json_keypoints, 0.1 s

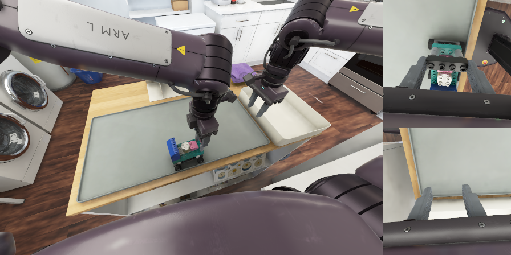R 415 -333 178, 0 0 -100, 99 13 0, 46. L 357 -101 155, 0 0 -100, -99 -13 0, 62. Base. Head -12 54. Camera 126 -19 539, 57 -12 -81, -21 -98 0
{"right": {"points": [415.2, -332.7, 298.4, 382.3, -337.0, 178.4, 448.0, -328.2, 178.4]}, "left": {"points": [357.5, -101.4, 274.9, 316.6, -106.6, 154.9, 398.1, -95.7, 154.9]}, "base": [0.0, 0.0, 0.000], "head": [-0.212, 0.942]}

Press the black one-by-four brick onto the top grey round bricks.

{"right": {"points": [415.2, -331.7, 298.5, 382.3, -336.2, 178.6, 447.9, -327.3, 178.5]}, "left": {"points": [357.4, -100.6, 274.6, 321.4, -105.2, 154.7, 393.0, -95.5, 154.6]}}
